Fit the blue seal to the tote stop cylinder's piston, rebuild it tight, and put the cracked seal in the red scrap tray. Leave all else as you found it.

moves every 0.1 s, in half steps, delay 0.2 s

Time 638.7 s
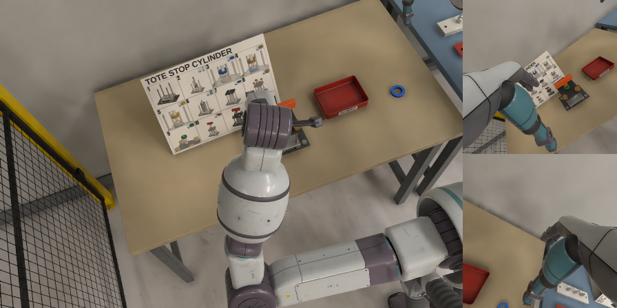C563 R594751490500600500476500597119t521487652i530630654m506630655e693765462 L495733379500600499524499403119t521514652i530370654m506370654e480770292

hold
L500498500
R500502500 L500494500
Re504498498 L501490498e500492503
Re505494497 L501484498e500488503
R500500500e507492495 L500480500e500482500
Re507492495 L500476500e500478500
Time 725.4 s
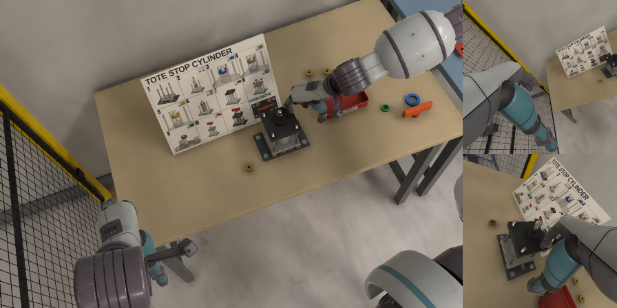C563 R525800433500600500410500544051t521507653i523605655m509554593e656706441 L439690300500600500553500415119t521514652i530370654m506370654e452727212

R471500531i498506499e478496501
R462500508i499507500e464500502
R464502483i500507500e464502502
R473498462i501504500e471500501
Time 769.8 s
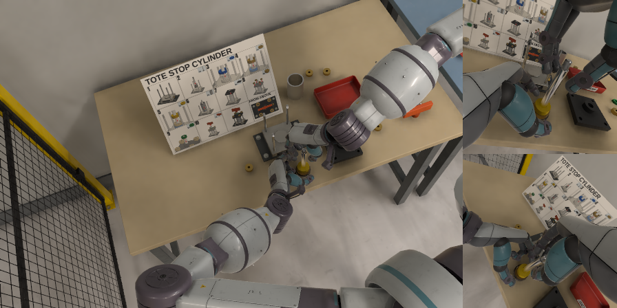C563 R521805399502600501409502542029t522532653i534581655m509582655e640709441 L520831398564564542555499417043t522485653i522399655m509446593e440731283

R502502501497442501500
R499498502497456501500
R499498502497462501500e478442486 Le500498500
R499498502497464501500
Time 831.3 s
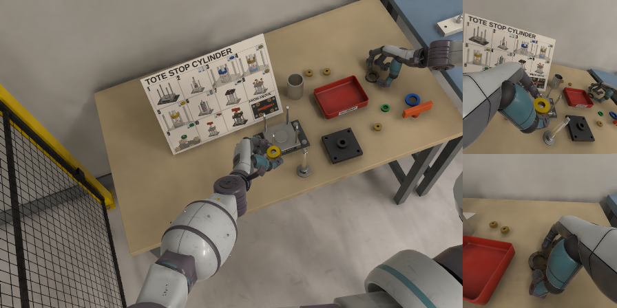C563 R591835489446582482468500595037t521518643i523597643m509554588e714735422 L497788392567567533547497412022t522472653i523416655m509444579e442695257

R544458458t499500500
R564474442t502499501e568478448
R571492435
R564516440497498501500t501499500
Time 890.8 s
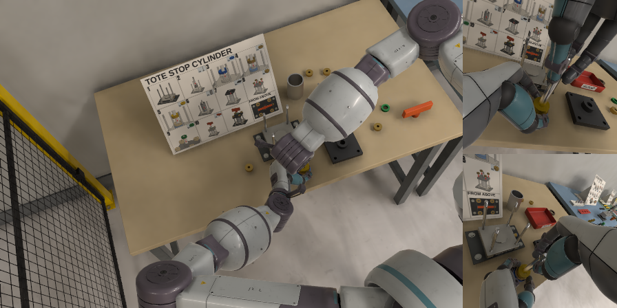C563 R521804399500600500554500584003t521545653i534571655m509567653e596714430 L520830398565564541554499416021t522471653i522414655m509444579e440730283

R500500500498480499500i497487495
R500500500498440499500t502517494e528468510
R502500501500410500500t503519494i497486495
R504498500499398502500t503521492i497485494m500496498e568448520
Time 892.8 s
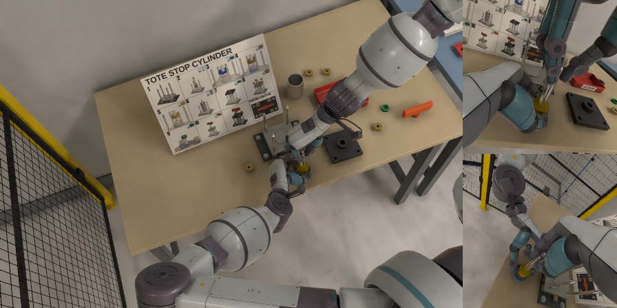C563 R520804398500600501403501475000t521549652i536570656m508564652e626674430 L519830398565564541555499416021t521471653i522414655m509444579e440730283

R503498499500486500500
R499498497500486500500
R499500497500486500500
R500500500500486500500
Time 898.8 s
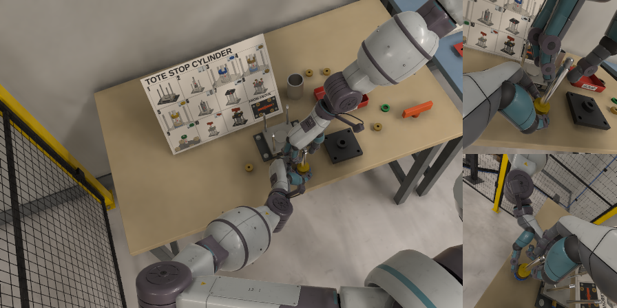C563 R521804398501600500406500467026t522535653i533581655m509581654e629678433 L519831398565564541554499416022t522472653i523415655m509444579e440730283

R503500497499514497500e494488493 Lt502475494
R502500501500514500500e527528518
R500500504502516501500
R498498504502518501500
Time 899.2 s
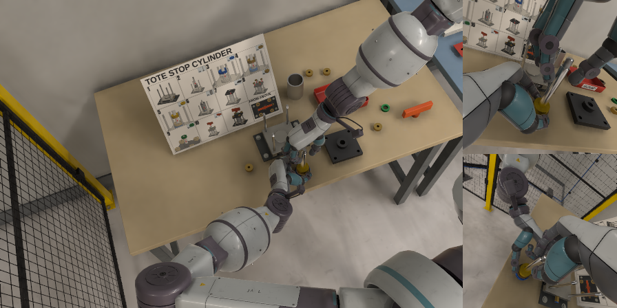C563 R521804398502600499403501476026t522535653i533581655m509581654e626673430 L519831397565564541554499416022t521472653i522415655m509444579e440730283

R500500500500532500500
R501500498500552500500
R499500502502564501500e539598532
R499498502504576502500
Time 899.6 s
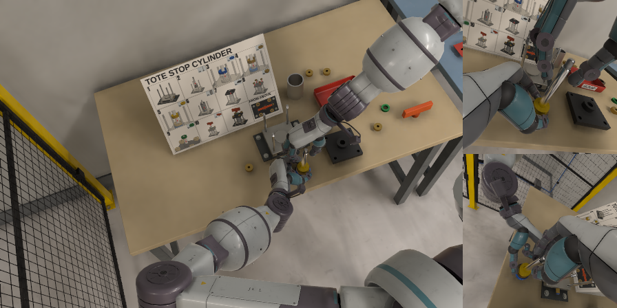C563 R521804398502600499400502507026t522535653i533581655m509581654e637691438 L519831398565564541555499416022t520472653i522415655m509444579e440730283

R499498497502588501500e475564509
R499498497502598501500e443544502
R498500499504602500500e412532493
R502508496503602497500e393536485
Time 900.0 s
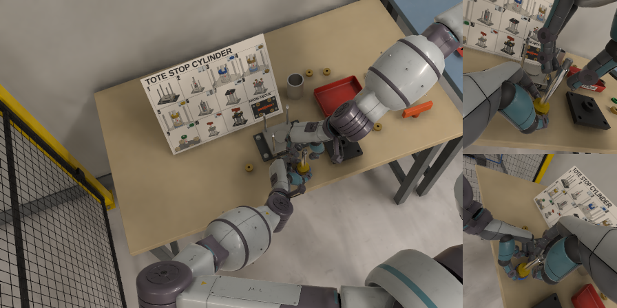C563 R521803399500600498420501560026t522535653i533581655m509581654e633704440 L519830398565564541555499416022t520472653i522415655m509444579e440730283

R497498497503602497500e389520479
R500504496502604496500e386516471
R500500496503604497500e394524468
R500498496504602495500
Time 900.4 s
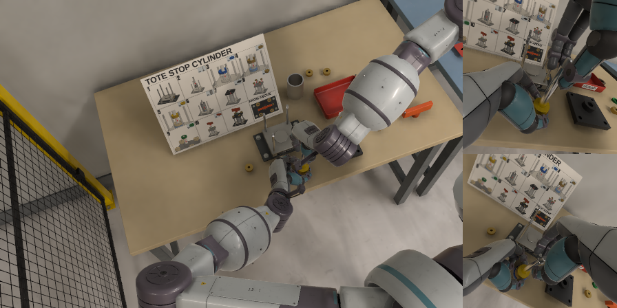C563 R521804399499600498484502599026t522535653i533581655m509581654e613710436 L519831398565564541554499416022t521471653i522415655m509444579e440730283

R502504494501602494500e421530471
R502502496501576494500e437494473
R499498497502536496500 Lt505476494
hold
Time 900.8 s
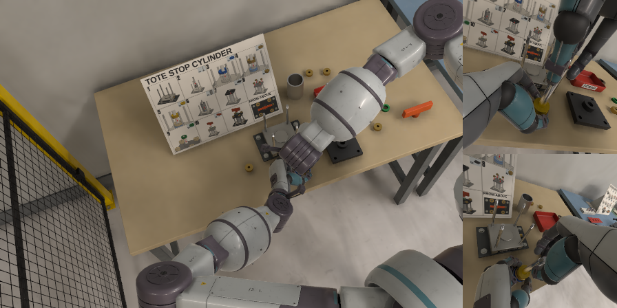C563 R521804399499600500553500585026t522535653i533581655m509581654e598715431 L519831398565564541554499416022t521471653i522415655m509444579e440730283

R503500497499500497500
hold
hold
hold
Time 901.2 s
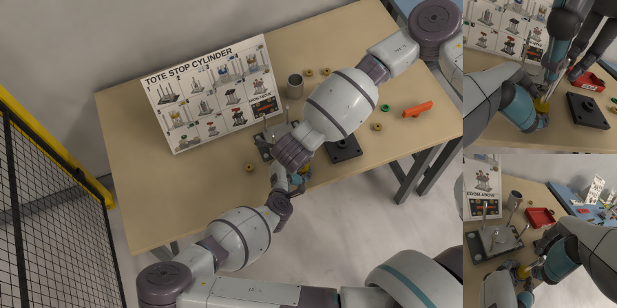C563 R521804398500600500554500584026t522535653i533581655m509581654e597714430 L520831398565564541554499416022t522472653i522415655m509444579e440730283

R500500500
hold
hold
Rt500499500
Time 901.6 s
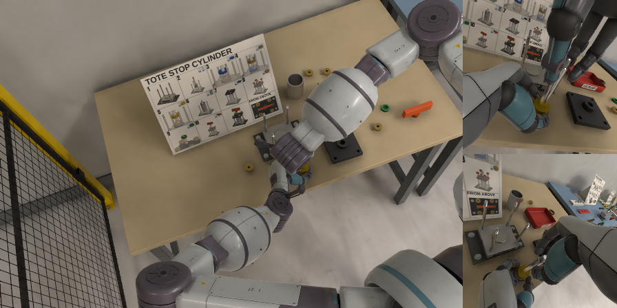C563 R521804398500600500554500584026t522535653i533581655m509581654e597714430 L519831398565564541554499416022t522472653i522415655m509444579e440730283

Rt500503500i500496500m500497500
R500502500t500504500i500495500m500495500
Rt500504500i500495500
Rt500504500i500495500m500495500
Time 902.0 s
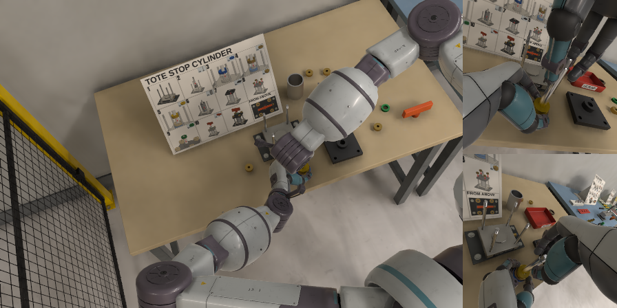C563 R521804399500600500554500584019t522537653i533577655m509578654e597714430 L519831398565564541554499416022t522472653i522415655m509444579e440730283

Rt500504500i500495500m500495500
Rt500504500i500494500m500495500
Rt500504500i500494500m500495500
Rt499504500i500494500m500495500
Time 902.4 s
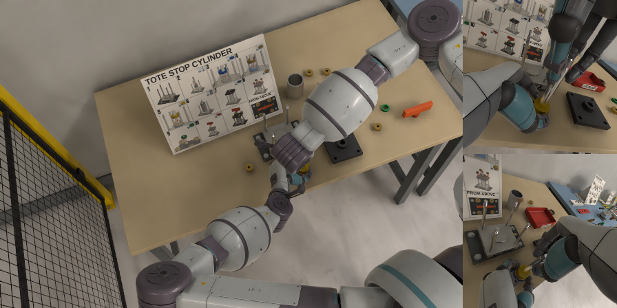C563 R521804399500600500554500584010t522541653i533572655m509573654e597714430 L519831398565564541554499416022t522472653i522415655m509444579e440730283

Rt499500500i500498500m500499500
Rt501509497i499496498m500497498
Rt502518494i498493496m499493496
R500498500500492500500t503524491i498489495m499490494 L500496500
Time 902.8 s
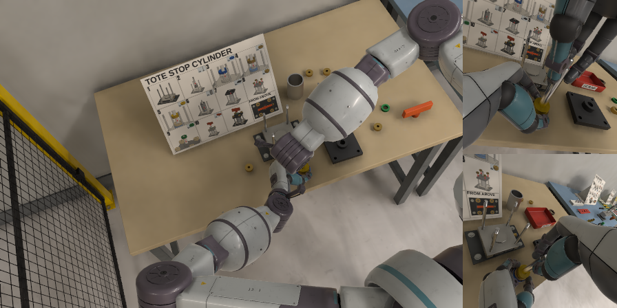C563 R521804399500600500554500584005t522543653i533568655m509570654e597714430 L519831398565564541554499416022t522472653i522415655m509444579e440730283

R500498500500454500500t502522492m499490495e517472505
R500498500500414500500i498489496m499490495 Lt502476494
R503498499499394502500e569446523
R503498499499396502500
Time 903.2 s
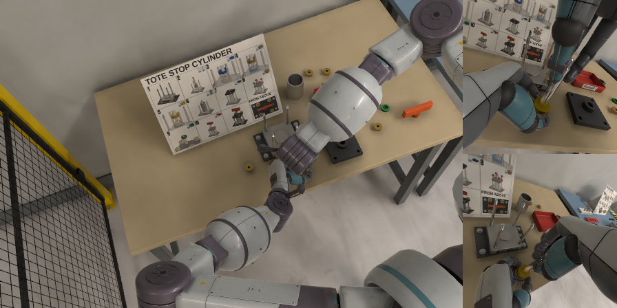C563 R521804399501600500515500599001t524546652i534568654m508569653e601710432 L519830398565564541555499416022t522472653i522415655m509444579e440730283

R503496499499434502500
R503498499499474502500
R498500499t497515494i497490496m500494497
Rt497517494i497489496
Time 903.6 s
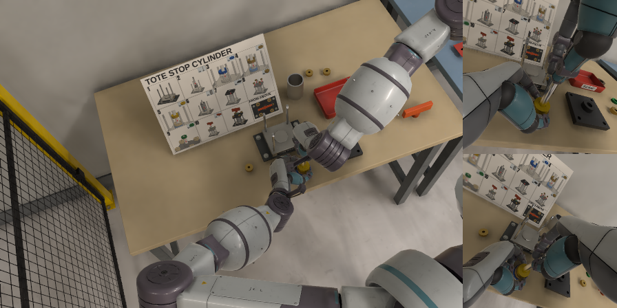C563 R521804399501600500475500597000t527548652i535568655m508567653e611704435 L520830398564564541555499416022t523472653i522415655m509444579e440730283

Rt497518493i497488495m500493496
L501498498
L503498499
R502496501 L503498499
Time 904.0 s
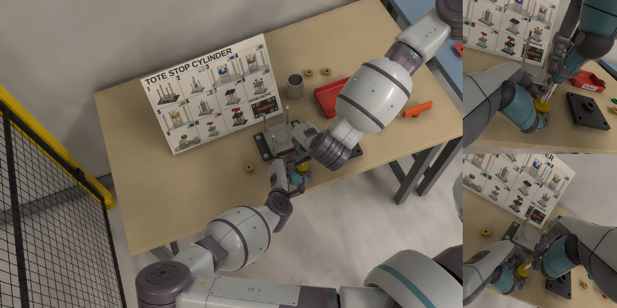C563 R521804399500600500475500597000t527548652i535568655m508567653e612704435 L519830398565564541555499416022t523471653i522415655m509444579e440730283

L501498498
hold
hold
Lt500476494i504522494
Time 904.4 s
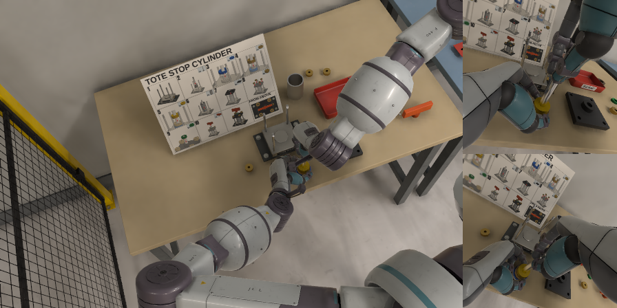C563 R521804399500600500475500597000t527548652i535568654m508567653e612704435 L520830398565564541555499416021t523471653i522415655m509444579e440730283

Rt496514495i497491497m500496498 Lt500488498i502512498
R500500500t495500498i499503499m501506500 Lt500501500i500501500
Rt494484501i501513500m501517501 L497496497i499500500
Rt494479502i499518500m501521502 L491488492i500500499
Rt498481502i499517500m501519502 L479478487t500501500i500500499
R500498500i498510500m501509501 L467470480i500498500
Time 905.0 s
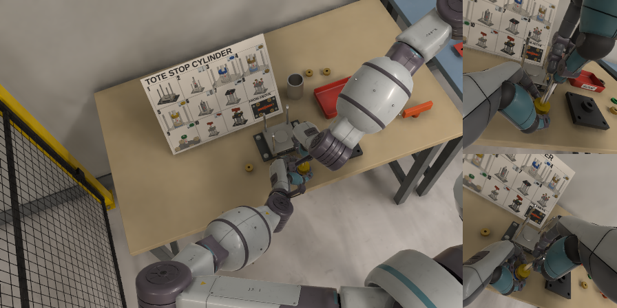C563 R521804399500600500475500597025t522536653i535581655m508582654e612704435 L519829397565564541554499416024t523473653i522414655m509444579e440729281

R499498502500496500500i499503500m500502500e501490498 L459464474t499504500i499494500m500501506
R499498502500488500500t500499500i500499500m500499500 L454460470t499507500i499491500m500502509
R500498500500486500500 L449458465t498510500i499490500m500502509
Rm500499500 L441462460t499510500i500491500m499500507
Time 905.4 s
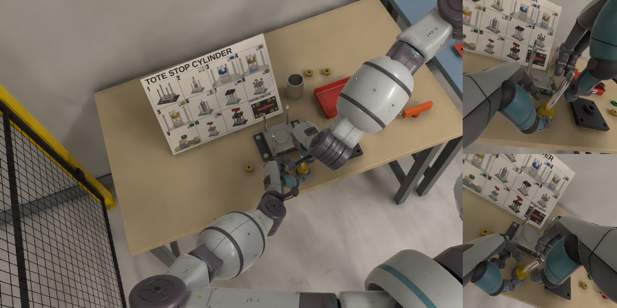C563 R521804399501600500471500596043t521526653i533590655m509590655e613702435 L511822392564564541555499416030t523477653i522408655m509446584e439723269

L433464454t499506500m499499505
L426468449t500502500e512492390
L425472446m500500502e517500388
L425472446e522500398
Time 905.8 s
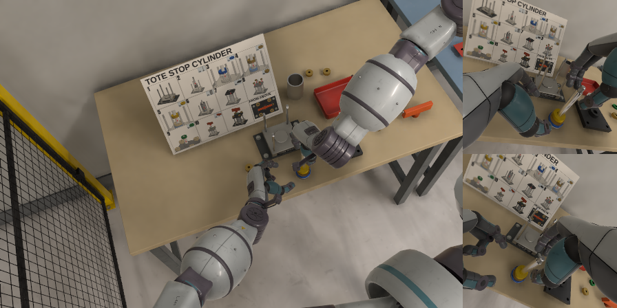C563 R521804399500600500468500595042t521526653i534589655m509590655e614702436 L499815383564564541555499416043t521486653i522400655m508446591e440720248

L435476453e520494417
L449480465
L461484475
L466486477
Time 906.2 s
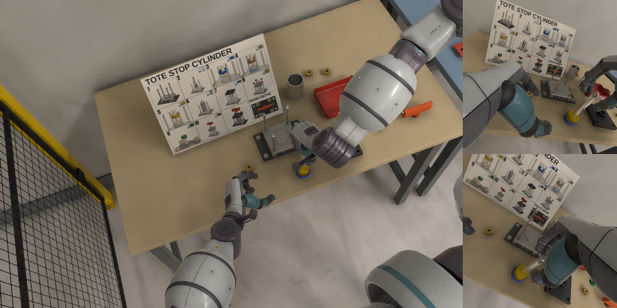C563 R521804399500600500468500595042t521526653i534589655m509590655e614702436 L483809371565564541555499416043t522486653i522399655m508446593e445719230

L466488477
L466488477
L468490478
L469490480
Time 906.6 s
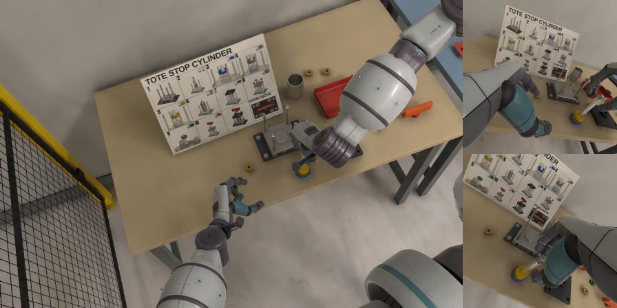C563 R521804399500600500468500595042t521526653i534589655m509590655e614702436 L477806367565564541555499416043t522486653i522399655m508446593e447715224

L469488480
L477490484
hold
hold
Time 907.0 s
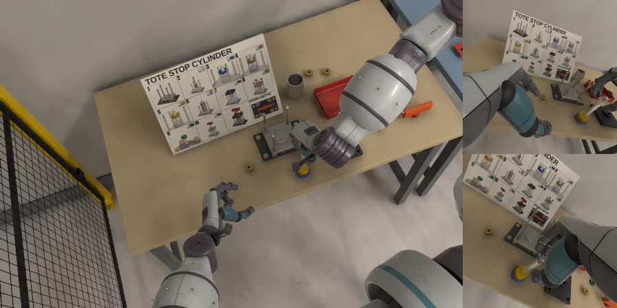C563 R521804399500600500468500595042t521526653i534589655m509590655e614702436 L470803362565564541555499416043t522486653i522399655m508446593e449713219

L500502500
hold
hold
hold
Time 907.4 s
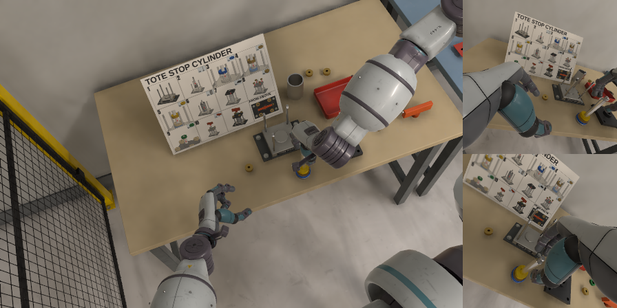C563 R521804399500600500468500595042t521526653i534589655m509590655e614702436 L470804362565564541554499416043t522486653i522399655m508446593e449712219

R498502499 L499500502
hold
hold
hold
L500500500
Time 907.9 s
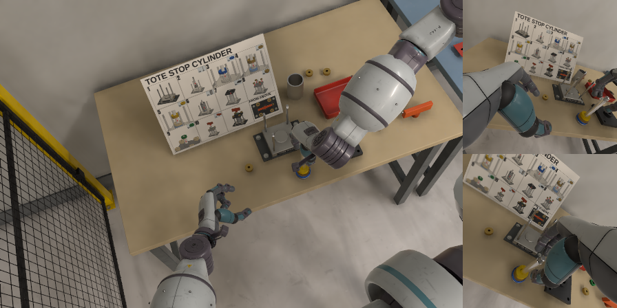C563 R521804399500600500468500595042t521526653i534589655m509590655e614702436 L469804362565564541554499416043t522486653i522399655m508446593e449712219

R501500498t500501500i500498500m500498500
R499508493507500503500t500505500i500495500m500495500
R498516488515498506500i500495500m500495500
R498522488513498505500t500504500i500496500m500496500
R501522494e481510494
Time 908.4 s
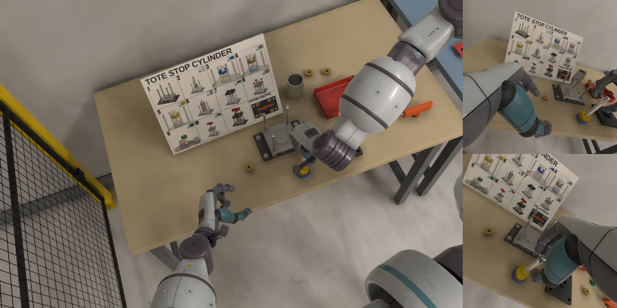C563 R521806398498600506467493594033t522531653i534584655m509585655e611704435 L469804362565564541554499416043t522486653i522399655m508446593e449713219

R501516498t500509498i499495499m500495498
Rt500501500i500499500m500499500
Ri500501500m500501500
hold
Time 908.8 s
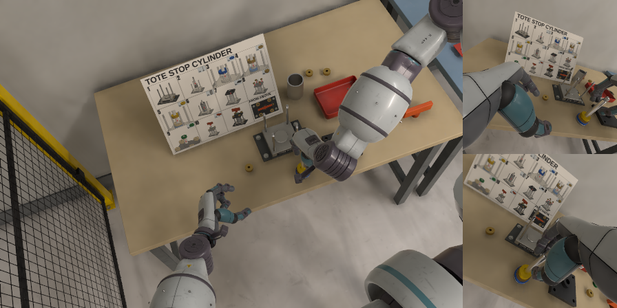C563 R521809397497600507468492594024t522536652i533581654m509581654e609705434 L469804362565564541554499416043t522486653i522399655m508446593e449712219

R500500500t500500501i500498500m500499500
R500502500t500504500i500495500m500496500
R500504500t500505500m500496500
Rt500505500i500495500m500496500
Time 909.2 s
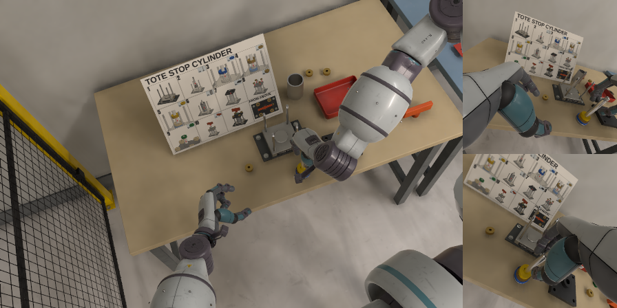C563 R521809397497600507468492594026t522534653i534580655m509581654e609705434 L469804362565564541554499416043t522486653i522399655m508446593e449712219

Rt500504500i500495500m500496500
Rt500504500i500495500m500496500
Rt500505500i500495500m500495500
Rt500505500i500495500m500495500
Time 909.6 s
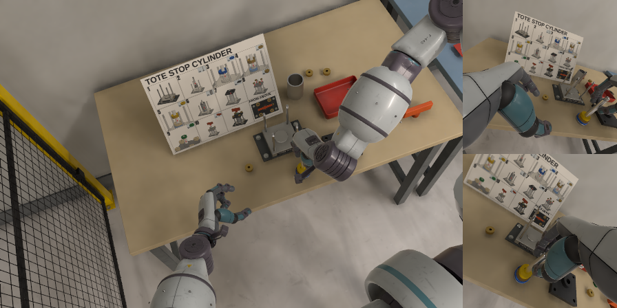C563 R521809397497600507468492594015t522540653i534574655m509576654e609706434 L469804362565564541554499416043t522486653i522399655m508446593e449712219

Rt500499500i500495500m500495500
Ri500494500m500495500
Ri500500499m500495500
Rm500495500
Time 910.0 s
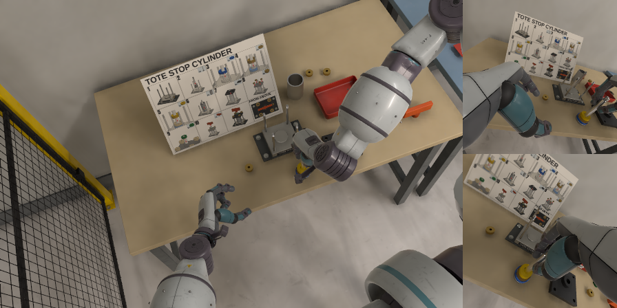C563 R521809397497600507468492594008t522540654i534569655m509570654e609706434 L469804362565564541554499416043t522486653i522399655m508446593e449712219

Rt500505499i499496499m500500499
Rt500510498i499493499m500498498
R500498500t501511497i499493499m500497498
R500490500t501511497i498493498m500496498
